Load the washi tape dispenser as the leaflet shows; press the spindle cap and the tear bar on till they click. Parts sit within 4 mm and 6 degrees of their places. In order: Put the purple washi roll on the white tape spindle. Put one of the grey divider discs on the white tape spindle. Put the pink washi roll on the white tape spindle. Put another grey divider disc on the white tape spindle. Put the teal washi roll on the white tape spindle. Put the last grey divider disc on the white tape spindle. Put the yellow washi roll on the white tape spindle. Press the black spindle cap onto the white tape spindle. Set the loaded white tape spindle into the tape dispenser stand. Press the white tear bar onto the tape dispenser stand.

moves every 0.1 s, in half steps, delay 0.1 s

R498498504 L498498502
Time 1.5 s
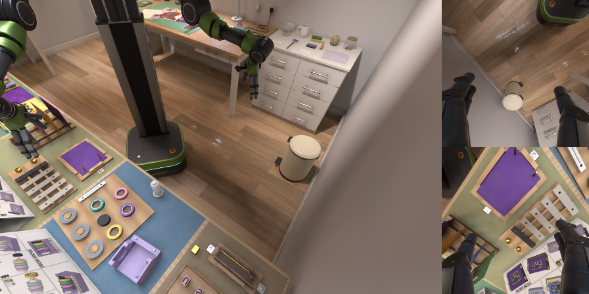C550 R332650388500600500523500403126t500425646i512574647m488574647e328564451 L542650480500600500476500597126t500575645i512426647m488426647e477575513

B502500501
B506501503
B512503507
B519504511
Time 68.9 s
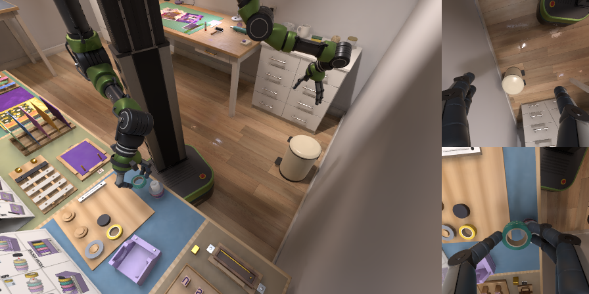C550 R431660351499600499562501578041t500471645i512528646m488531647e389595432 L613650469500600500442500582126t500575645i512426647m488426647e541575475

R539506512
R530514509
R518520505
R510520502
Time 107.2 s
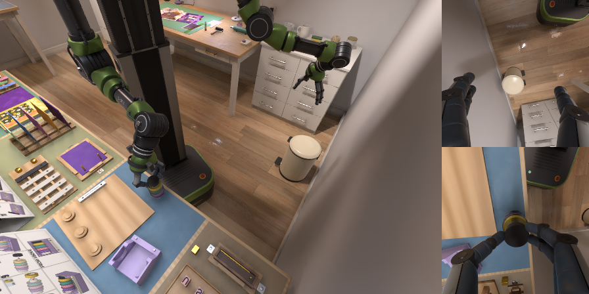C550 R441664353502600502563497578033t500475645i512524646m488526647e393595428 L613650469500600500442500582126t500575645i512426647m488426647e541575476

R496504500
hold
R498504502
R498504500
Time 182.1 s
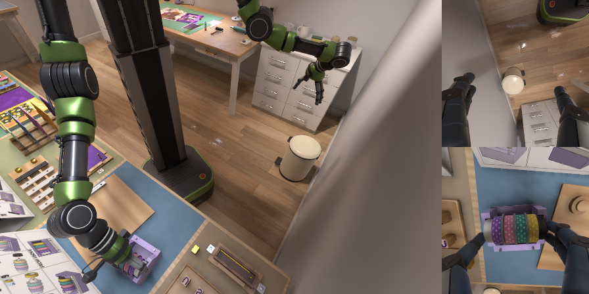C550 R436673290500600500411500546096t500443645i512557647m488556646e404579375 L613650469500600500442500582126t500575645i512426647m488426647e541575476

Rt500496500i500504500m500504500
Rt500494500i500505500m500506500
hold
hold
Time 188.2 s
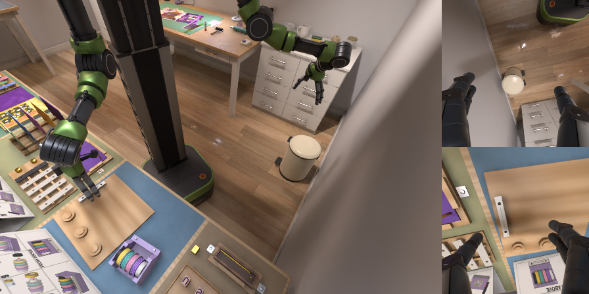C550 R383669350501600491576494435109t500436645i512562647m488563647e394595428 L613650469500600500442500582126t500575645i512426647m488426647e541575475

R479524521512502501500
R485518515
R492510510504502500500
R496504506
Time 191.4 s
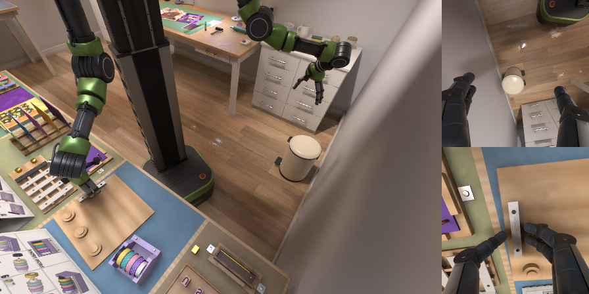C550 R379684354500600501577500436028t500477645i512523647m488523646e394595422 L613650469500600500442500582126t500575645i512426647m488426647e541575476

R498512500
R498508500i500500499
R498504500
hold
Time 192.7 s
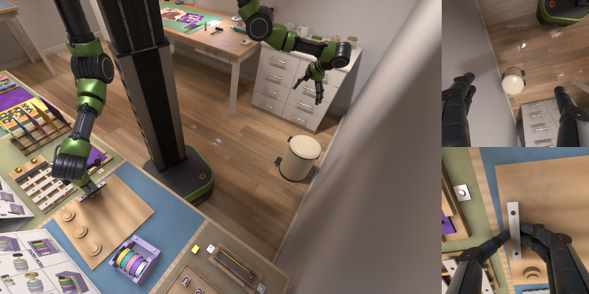C550 R379686354500600501577500436014t500484646i512517646m488514647e394595421 L613650469500600500442500582126t500575645i512426647m488426647e541575476

Rt500499500i500496501
Rt500503499i500499500m500497499
Rt500508497i500497498m500494498
Rt500512495i500495497m500491497
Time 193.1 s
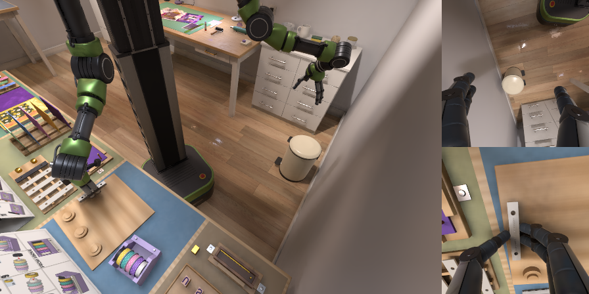C550 R379686354500600501577500436013t500484646i512515647m488514647e394595421 L613650469500600500442500582126t500575645i512426647m488426647e541575476

Rt500512495i500493497m500491497
Rm500490497
Rt500510497
hold
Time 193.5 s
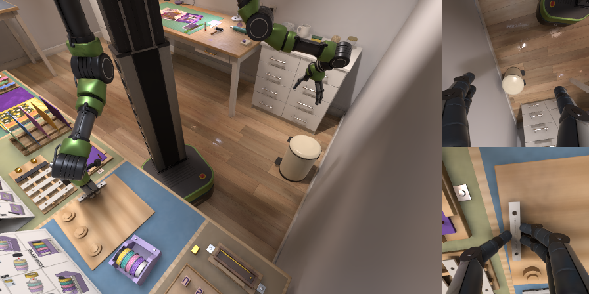C550 R379686354500600501577500436011t500486645i512515646m488514647e394595421 L613650469500600500442500582126t500575645i512426647m488426647e541575476

Ri500492497
hold
R498498502
R498494502
R498490502
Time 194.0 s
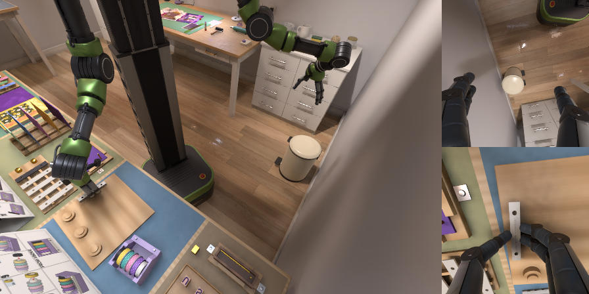C550 R379686354500600501577500436011t500486645i512515646m488513647e394595421 L613650469500600500442500582126t500575645i512426647m488426647e541575476

R498486500
R498484500
R498486500
R498488502
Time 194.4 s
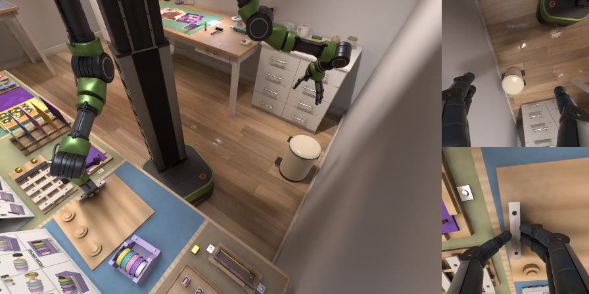C550 R379684354500600501577500436011t500486645i512515646m488514647e394595422 L613650469500600500442500582126t500575645i512426647m488426647e541575476

R498492500
R498494500
hold
hold
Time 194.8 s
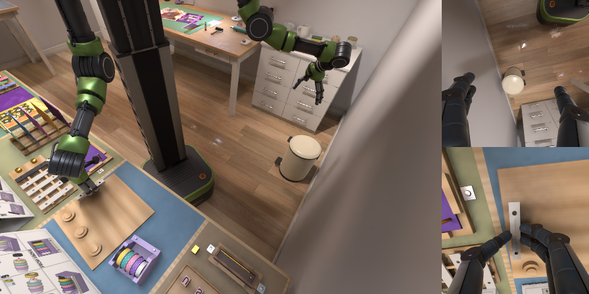C550 R379682354500600501577500436011t500486645i512515646m488514647e394595423 L613650469500600500442500582126t500575645i512426647m488426647e541575476

hold
R500494500
R502488500
R506476498
R508466496
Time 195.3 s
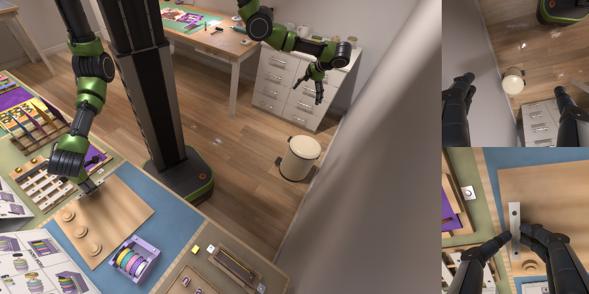C550 R379681354500600501577500436011t500486645i512515646m488514647e394595423 L613650469500600500442500582126t500575645i512426647m488426647e541575476

R516456491500492500500
R525452483500482500500
R535460476500472500500
R541474470500466498500
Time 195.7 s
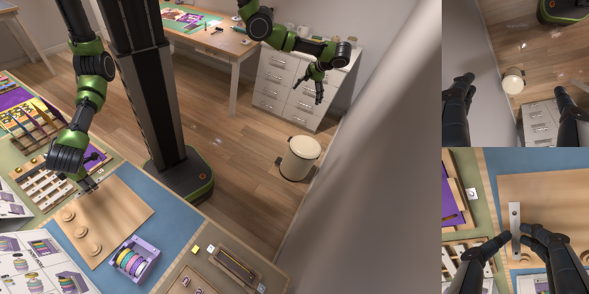C550 R382674352500600500580500440011t500486645i512515646m488514647e394595424 L613650469500600500442500582126t500575645i512426647m488426647e541575476

R544488468498464498500
R542494468498464498500
R539498472498464498500
R539498474500464498500
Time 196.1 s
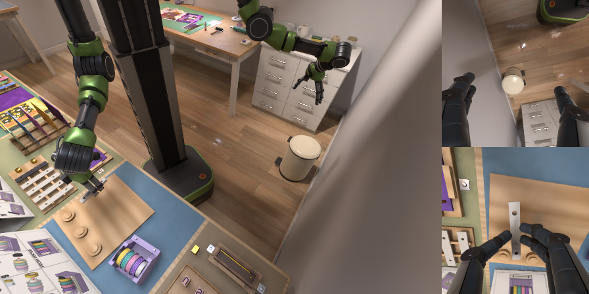C550 R390671347500600500591500458011t500486645i512515646m488514647e395595422 L613650469500600500442500582126t500575645i512426647m488426647e541575475

R537498476500464498500
R537498478500464500500
R535500478498464498500
R533502478498464498500
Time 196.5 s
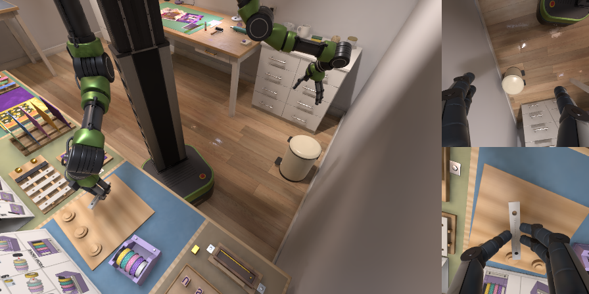C550 R397670342501600500598499479011t500486645i512515646m488514647e396595420 L613650469500600500442500582126t500575645i512426647m488426647e541575476

R531500477498464498500
R531500477498464498500
R531500477498464498500
R533500478498464498500
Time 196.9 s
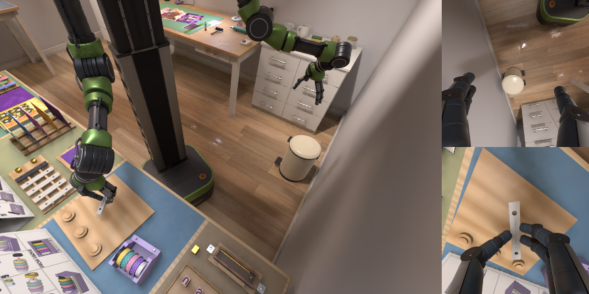C550 R403671338502600500600498501011t500486645i512515646m488514647e396595419 L613650469500600500442500582126t500575645i512426647m488426647e541575476

R533498478498464498500
R535498478500464500500
R533498478500464500500
R533498478498464498500
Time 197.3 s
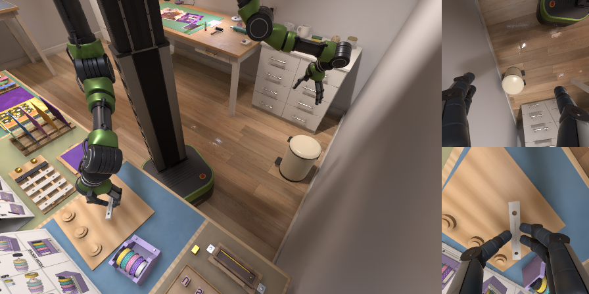C550 R409671334502600500597498523011t500486645i512515646m488514647e397595417 L613650469500600500442500582126t500575645i512426647m488426647e541575476

R529498477498464498500
R529498477498464498500
R531498477498464498500
R531498475498464498500
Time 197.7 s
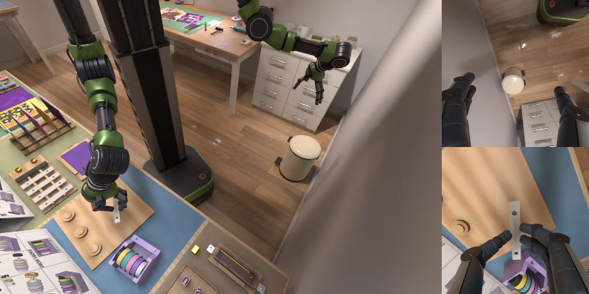C550 R415671329503600500590498544011t500486645i512515646m488514647e399594415 L613650469500600500442500582126t500575645i512426647m488426647e541575476

R533498476500464498500
R533498476500464500500
R535498478498464498500
R537496476498464498500
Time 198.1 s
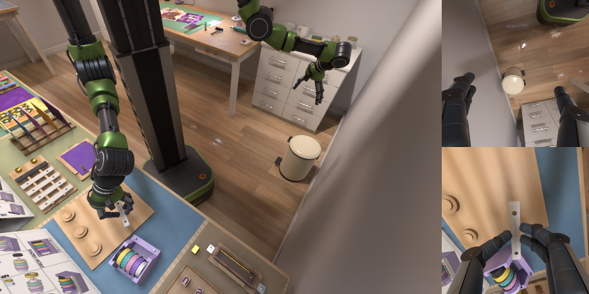C550 R421670325503600501578497562011t500486645i512515646m488513647e400594413 L613650469500600500442500582126t500575645i512426647m488426647e541575476

R539496474498464498500
R543498470498464498500
R546500468498464498500
R550500464500464498500
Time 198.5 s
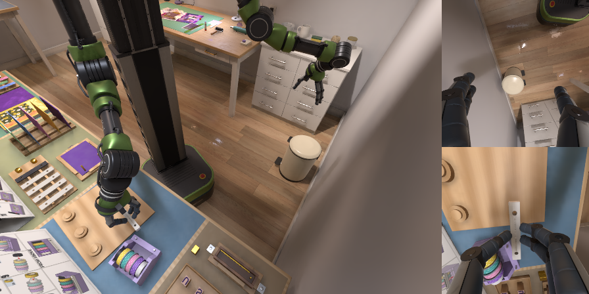C550 R428670320504600501562497578011t500486645i512515646m488514647e402593410 L613650469500600500442500582126t500575645i512426647m488426647e541575476

R552500460500468498500
R552498456498476500500
R542502452498486500500
R530506447
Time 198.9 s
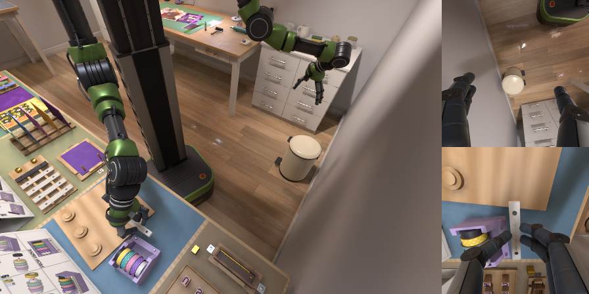C550 R437670313504600501546497589011t500486645i512515646m488514647e406591403 L613650469500600500442500582126t500575645i512426647m488426647e541575476

R518514453500498498500
R510518460
R501518476
R499514486
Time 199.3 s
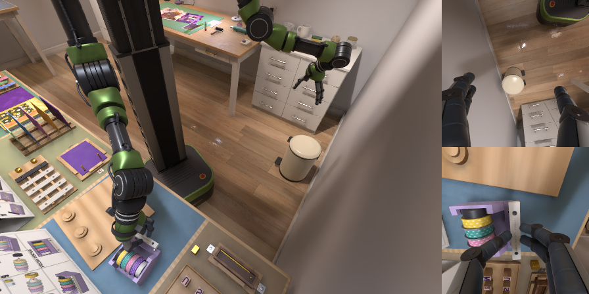C550 R442673305504600502543497590011t500486645i512515646m488513647e411587393 L613650469500600500442500582126t500575645i512426647m488426647e541575476

hold
hold
hold
hold
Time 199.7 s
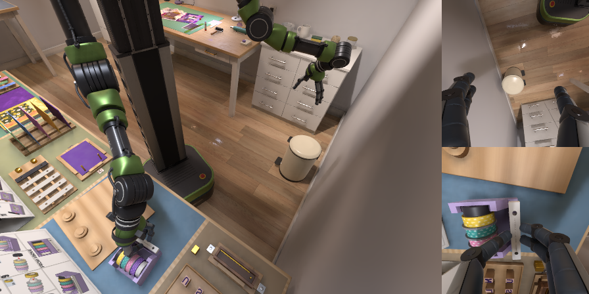C550 R442675303504600501543497590011t500486645i512515646m488513647e412586390 L613650469500600500442500582126t500575645i512426647m488426647e541575476

R498500502
R496502502
R496504502
R496504502
R496504500
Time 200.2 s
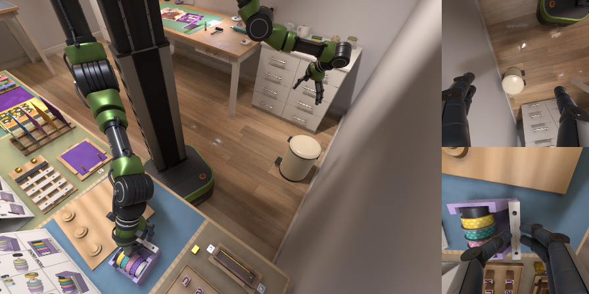C550 R442675303504600501543497590011t500486645i512515646m488513647e412586390 L613650469500600500442500582126t500575645i512426647m488426647e541575476

R496504500
R496504500
R496504500502498500500
R498504500
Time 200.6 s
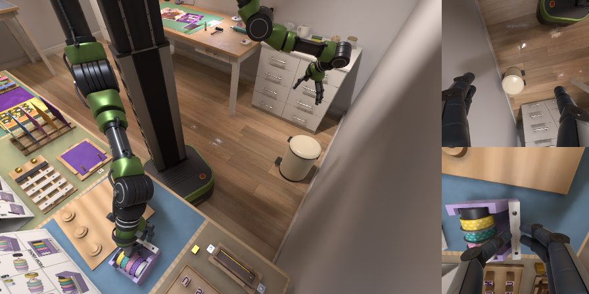C550 R442676303504600501543497590011t500486645i512515646m488513647e412586390 L613650469500600500442500582126t500575645i512426647m488426647e541575476

R498504500
hold
R498502502
R498504502
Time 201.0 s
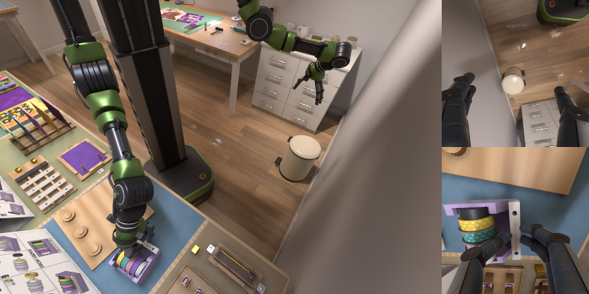C550 R442677303504600502543496590011t500486645i512515646m488513647e413585388 L613650469500600500442500582126t500575645i512426647m488426647e541575476

R498506502
R498504500
R496504500
hold
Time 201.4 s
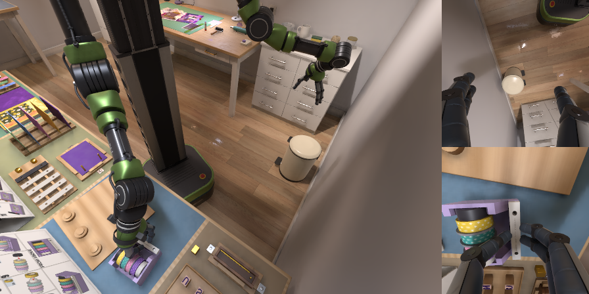C550 R442678303504600502543496590011t500486645i512515646m488513647e413585388 L613650469500600500442500582126t500575645i512426647m488426647e541575476

R496502502t500509497m500490496
R498502502
hold
R498504502
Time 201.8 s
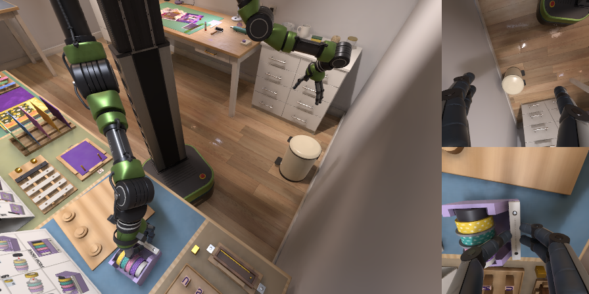C550 R442679303504600502543496590011t500486645i512515646m488513647e413585388 L613650469500600500442500582126t500575645i512426647m488426647e541575476

hold
R498498500
R496498502
hold
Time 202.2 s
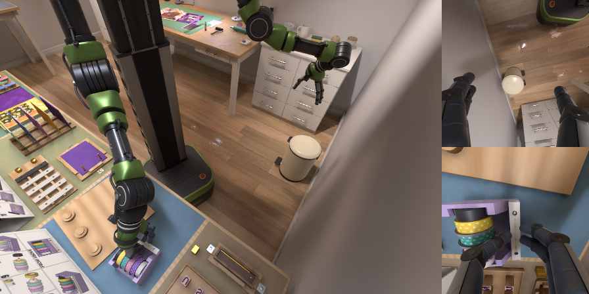C550 R442679303504600502543496590011t500486645i512515646m488513647e413585387 L613650469500600500442500582126t500575645i512426647m488426647e541575476

hold
hold
hold
hold
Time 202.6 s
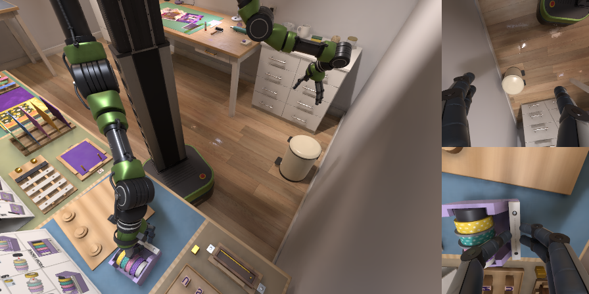C550 R442679303504600502543496590011t500486645i512515646m488513647e413585388 L613650469500600500442500582126t500575645i512426647m488426647e541575476

hold
R496500500
R496502500
hold
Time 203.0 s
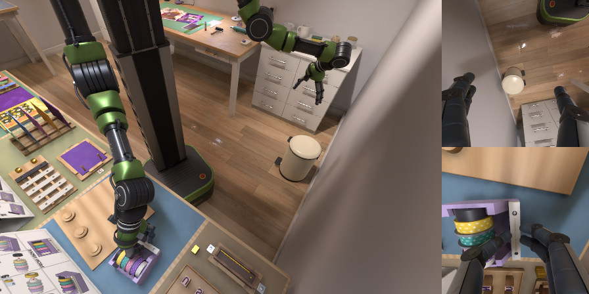C550 R442679303504600502543496590011t500486645i512515646m488513647e413585388 L613650469500600500442500582126t500575645i512426647m488426647e541575476

R496504502
R498504502
hold
hold
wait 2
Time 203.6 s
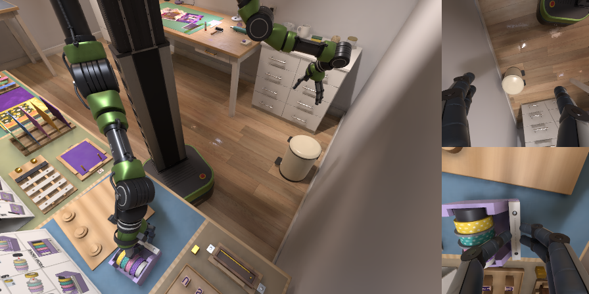C550 R442679303504600502543497590011t500486645i512515646m488513647e413584387 L613650469500600500442500582126t500575645i512426647m488426647e541575476

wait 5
R498500502
hold
R498498502
hold
hold
R496498502
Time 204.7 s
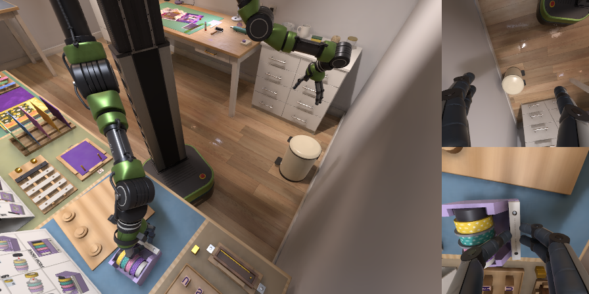C550 R442679303504600502543496590011t500486645i512515646m488513647e413585388 L613650469500600500442500582126t500575645i512426647m488426647e541575476

hold
hold
hold
hold
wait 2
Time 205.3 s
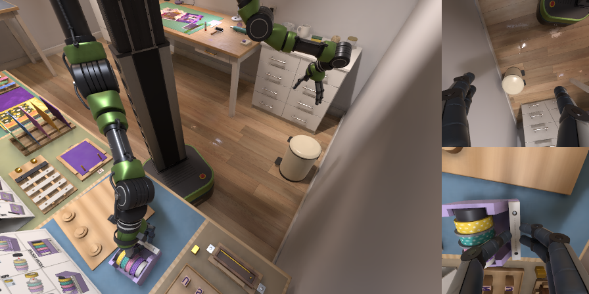C550 R442679303504600502543496590011t500486646i512515646m488513647e413585388 L613650469500600500442500582126t500575645i512426647m488426647e541575476

hold
hold
hold
R496496502
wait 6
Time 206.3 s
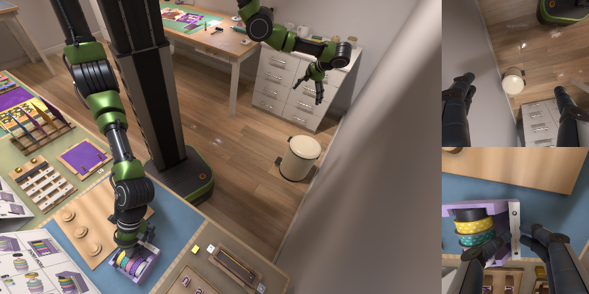C550 R442679303504600502543496590011t500486646i512515646m488513647e413585388 L613650469500600500442500582126t500575645i512426647m488426647e541575476

hold
R498498502
hold
hold
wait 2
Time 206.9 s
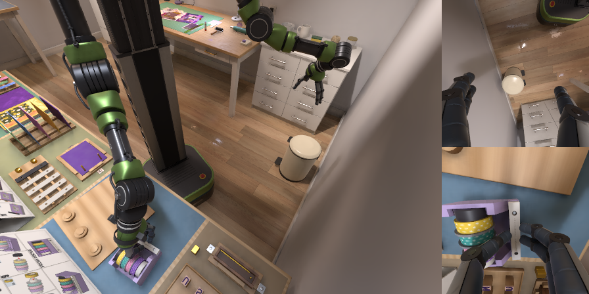C550 R442679303504600502543496590011t500486646i512515646m488513647e413585388 L613650469500600500442500582126t500575645i512426647m488426647e541575476

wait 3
Rt500507498i500494498m500493498
Rt500502499i500498499m500498499
R498496500t500499500i500501500m500501500
Rt500498500i500502500m500502500
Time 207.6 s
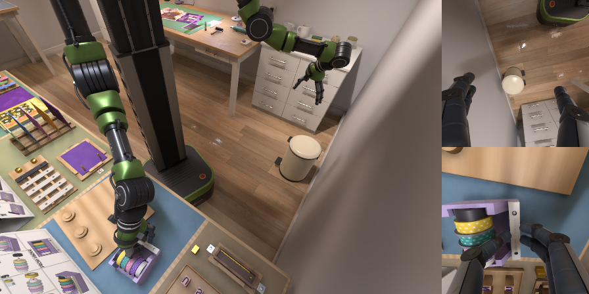C550 R442679303504600502543496590012t500485646i512515646m488514647e413585388 L613650469500600500442500582126t500575645i512426647m488426647e541575476

R498496500t500498500i500502500m500502500
hold
Ri500500499
Ri500498500
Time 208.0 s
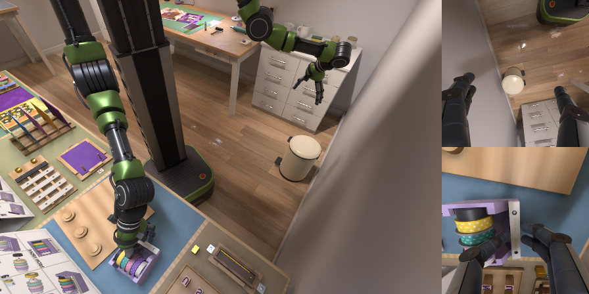C550 R442678303504600502543496590016t500483646i512517646m488516647e413585388 L613650469500600500442500582126t500575645i512426647m488426647e541575476

R496496502
R498492502
R498490502
R500484502
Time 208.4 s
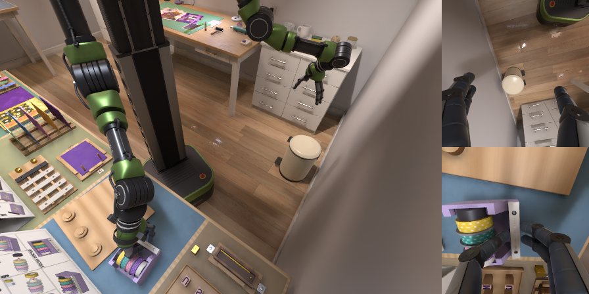C550 R442678303504600502543496590016t500483646i512516646m488516647e413585388 L613650469500600500442500582126t500575645i512426647m488426647e541575476

R500480502t500499500i500501500m500501500
R500476504
R500474506
R500472508
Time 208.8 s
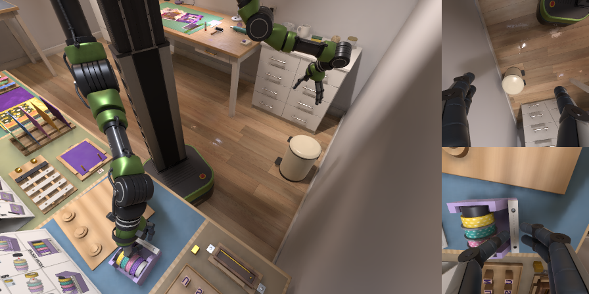C550 R442674303504600502543496590017t500482646i512516646m488517647e412586390 L613650469500600500442500582126t500575645i512426647m488426647e541575476

R500472508
R500474506
R500478506
R500486506
